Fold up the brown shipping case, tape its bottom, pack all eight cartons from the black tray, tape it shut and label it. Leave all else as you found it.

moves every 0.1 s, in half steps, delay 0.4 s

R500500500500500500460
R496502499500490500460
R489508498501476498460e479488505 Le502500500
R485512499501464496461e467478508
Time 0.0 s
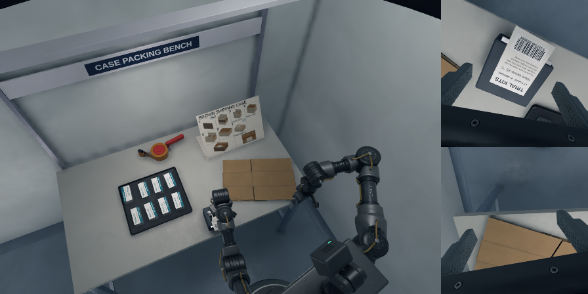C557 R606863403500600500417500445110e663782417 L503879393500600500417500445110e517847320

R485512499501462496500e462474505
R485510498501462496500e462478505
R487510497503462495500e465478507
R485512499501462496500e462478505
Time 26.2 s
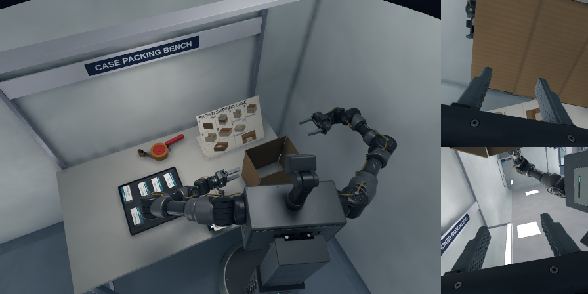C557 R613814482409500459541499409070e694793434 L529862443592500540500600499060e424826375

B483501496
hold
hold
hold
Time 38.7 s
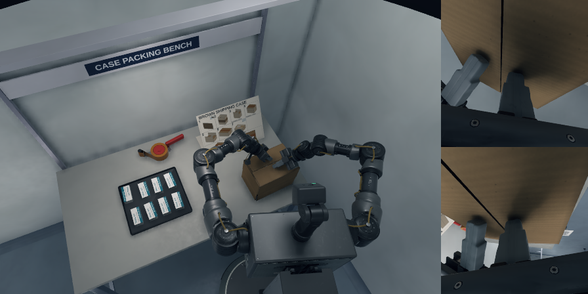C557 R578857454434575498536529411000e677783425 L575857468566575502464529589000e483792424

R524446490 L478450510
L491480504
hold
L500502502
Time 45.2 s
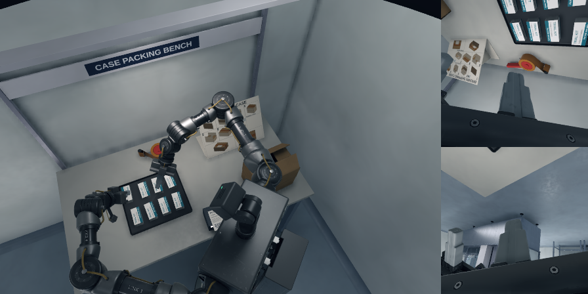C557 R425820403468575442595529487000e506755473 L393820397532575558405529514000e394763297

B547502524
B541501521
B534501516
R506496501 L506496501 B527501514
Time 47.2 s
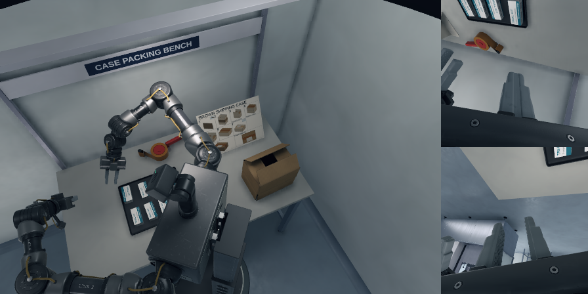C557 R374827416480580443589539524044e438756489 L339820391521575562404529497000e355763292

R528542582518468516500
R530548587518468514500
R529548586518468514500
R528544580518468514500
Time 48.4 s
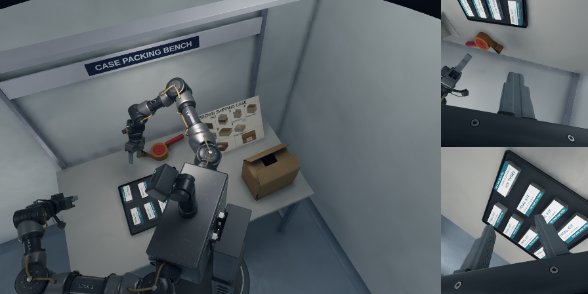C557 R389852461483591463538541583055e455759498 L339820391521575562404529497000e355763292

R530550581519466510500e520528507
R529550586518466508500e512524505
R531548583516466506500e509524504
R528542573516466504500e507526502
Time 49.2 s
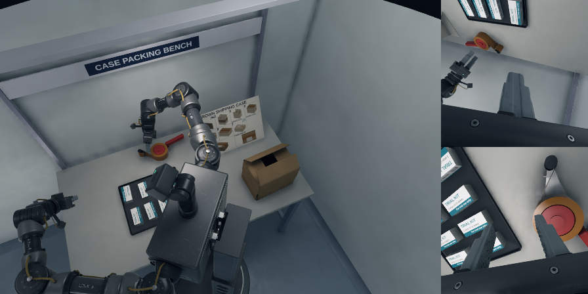C557 R400871494486597478488520597055e461769501 L339820391521575562404529497000e355763292

R522538573516464504500e498530499
R522538571515466502500
R515524544511480502500
hold
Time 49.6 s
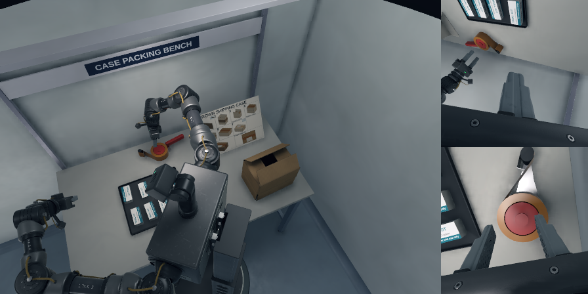C557 R405878508488598486463508592055e462773501 L339820391521575562404529497000e355763292

R500498502
hold
hold
R514512505509500487500
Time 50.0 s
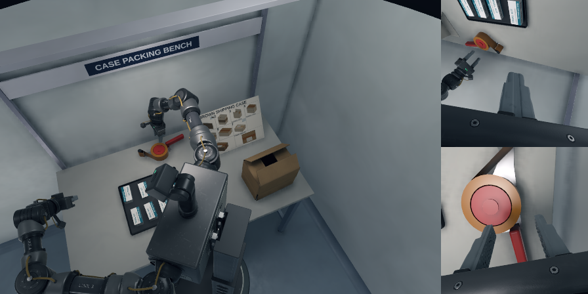C557 R408885519489599492446500584055e461778500 L339820391521575562404529497000e355763292

R528524512517500475500
R532528513519498469500e452524479
R532528513519500469500
R534526512521500468500
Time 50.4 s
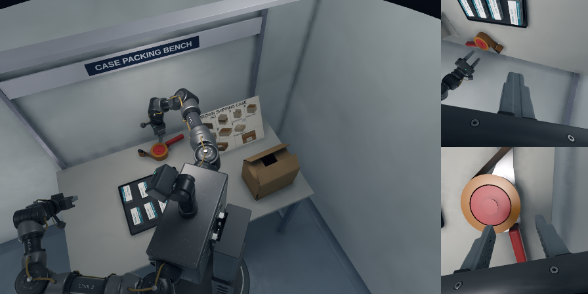C557 R409885519489599493446500584055e461778500 L339820391521575562404529497000e355763292

R534526514521500468500
R532526515521498468500e445546462
R530530511518500471500
R522540507512500483500
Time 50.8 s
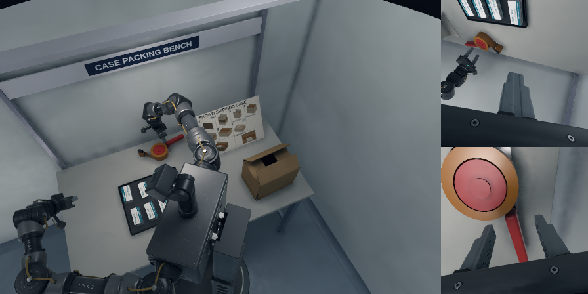C557 R415891522510599507446500584055e452782496 L339820391521575562404529497000e355763292

R514552505
R509558504
R504558499
R495542495
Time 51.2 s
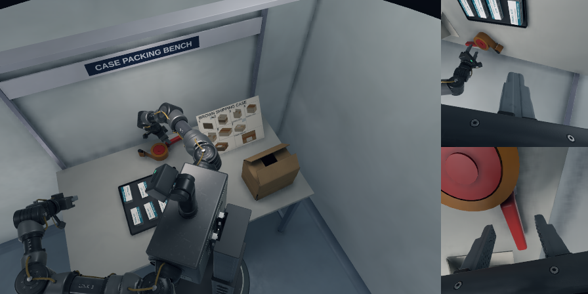C557 R422898525531593520445500584055e440793487 L339820391521575562404529497000e355763292

R488522493
R490506494
hold
hold
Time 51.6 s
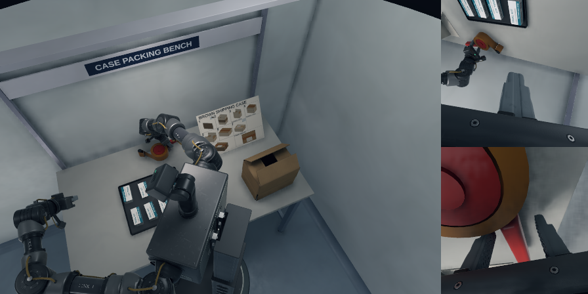C557 R423908525532593521445500584055e437802482 L339820391521575562404529497000e355763292

R500500500500500500460
R498500500500500500460
R500500500500500500460
R500500500500500500460
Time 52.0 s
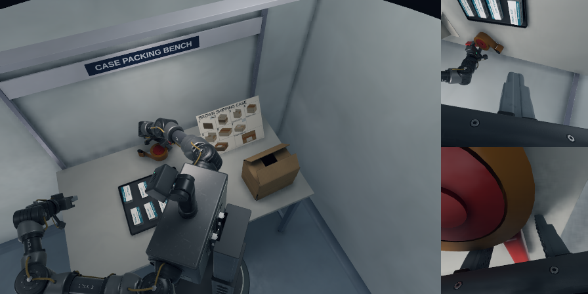C557 R422910524531593521445500584055e435805479 L339820391521575562404529498000e355763292

R500500500500500500469
hold
hold
hold
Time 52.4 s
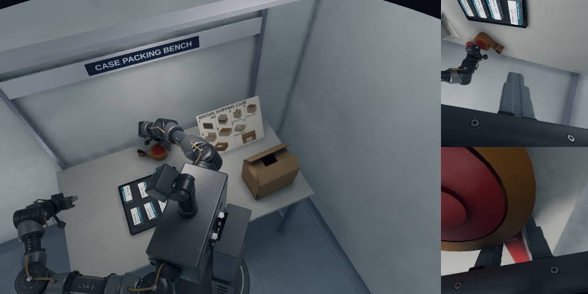C557 R421910525531593521445500584024e435806478 L339820391521575562404529497000e355763292

hold
hold
R498502500
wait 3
R498456500
R498410500
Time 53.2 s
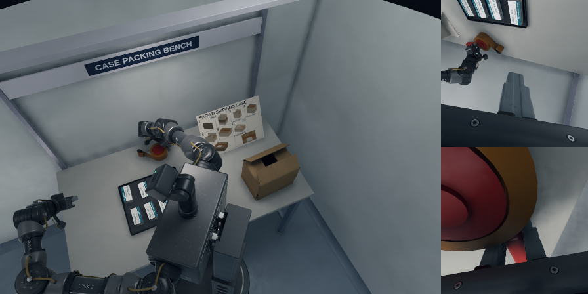C557 R421910525531593521445500584022e435806478 L339820391521575562404529498000e355763292

R497380503
R497378497
R489380488499504502500
R481392482497508505500
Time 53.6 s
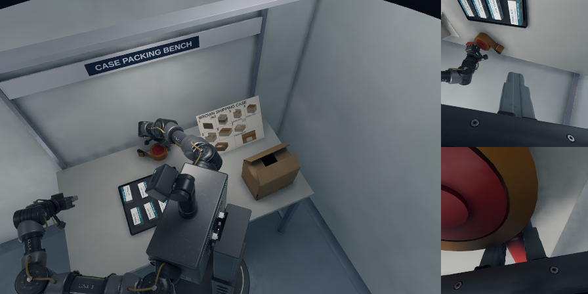C557 R421905525532592522445499583022e437797484 L338820391522575562404529497000e355763292

R478418477495518512500
R475442475492526518500
R473456474491532521500
R470458470489532523500
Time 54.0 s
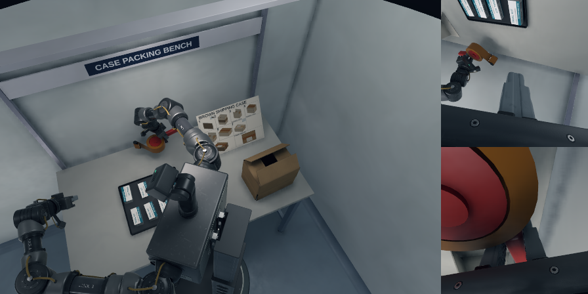C557 R420884524531593521445499584022e442782492 L339820391521575562404529498000e355763292

R467460467490532525500e533468519
R465462465492532525500e533470517
R462460462492532525500e536478514
R462460462492530525500e539484515
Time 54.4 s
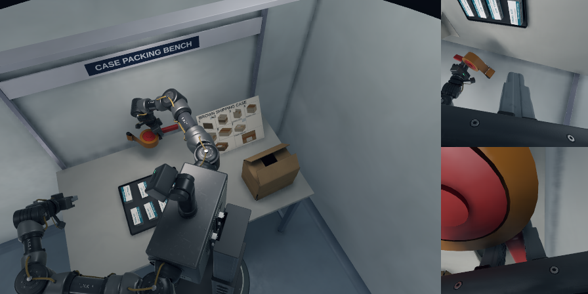C557 R415871519524596513460497592022e448773496 L339820391522575562404529498000e355763292

R463462466490530525500
R461464466490532525500
R461462466492532525500
R461460466491532523500
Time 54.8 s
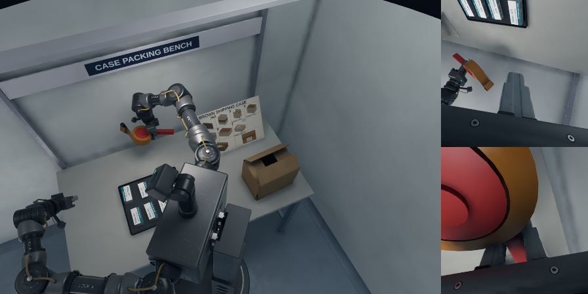C557 R407863512509600503483498599022e455768499 L339820391521575562404529498000e355763292

R460460464489530523500
R458460465485530522500
R462460464482528519500
R462458464478528518500
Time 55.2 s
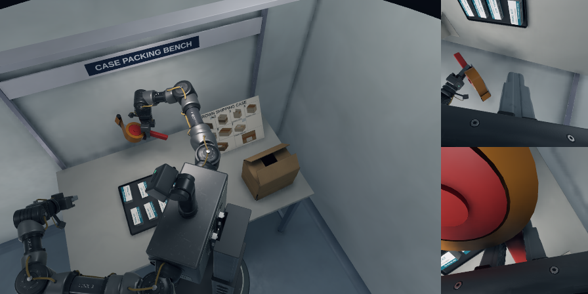C557 R400856505492600497506503600022e462766501 L339820391521575562404529497000e355763292

R462458464475528516500
R463460466475528516500
R462460464475528516500
R463460466475526516500
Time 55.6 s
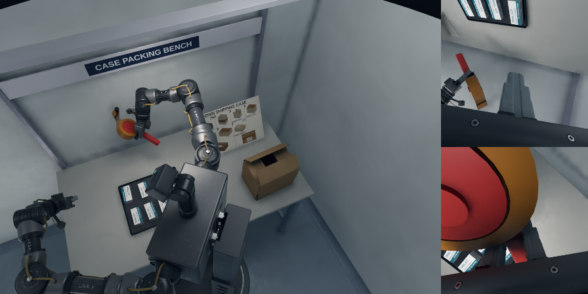C557 R391848498477597491527515595022e466766502 L339820391521575562404529498000e355763292

R461460466475526516500
R461460468477528516500
R461458466477528516500
R461456466477528516500
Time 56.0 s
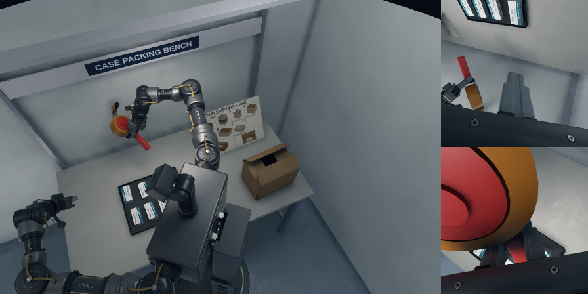C557 R382840490463590479544537582022e469767503 L339820391521575562404529497000e355763292

R463458466475528516500
R463458466475526516500
R465458467475524514500
R465456465472522513500
